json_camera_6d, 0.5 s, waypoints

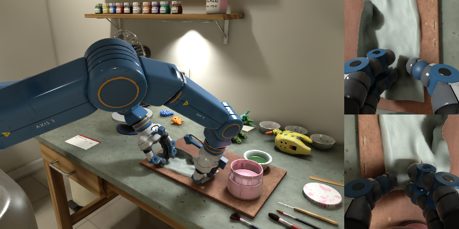R 95 174 790, -15 73 67, 63 -46 63, 9, tips 0 -16 114, 15 16 117, -15 14 116. L -26 138 875, 54 82 18, -60 52 -61, 12, tips 0 18 115, 15 -17 118, -15 -17 118. Camera 491, -1 -93 -37
{"right": {"position": [0.095, 0.174, 0.790], "rotation": [-0.765, -0.512, 0.389, 0.627, -0.456, 0.631], "gripper": 0.009, "thumb": [0.000, -0.016, 0.114], "index": [0.015, 0.016, 0.117], "middle": [-0.015, 0.014, 0.116]}, "left": {"position": [-0.026, 0.138, 0.875], "rotation": [0.592, -0.221, -0.775, -0.598, 0.524, -0.606], "gripper": 0.012, "thumb": [0.000, 0.018, 0.115], "index": [0.015, -0.017, 0.118], "middle": [-0.015, -0.017, 0.118]}}

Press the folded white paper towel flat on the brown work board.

{"right": {"position": [0.095, 0.175, 0.791], "rotation": [-0.765, -0.512, 0.389, 0.627, -0.456, 0.632], "gripper": 0.012, "thumb": [0.000, -0.019, 0.115], "index": [0.015, 0.017, 0.117], "middle": [-0.015, 0.015, 0.117]}, "left": {"position": [-0.049, 0.134, 0.891], "rotation": [0.593, -0.217, -0.776, -0.600, 0.523, -0.605], "gripper": 0.014, "thumb": [0.000, 0.020, 0.116], "index": [0.015, -0.017, 0.117], "middle": [-0.015, -0.017, 0.118]}}
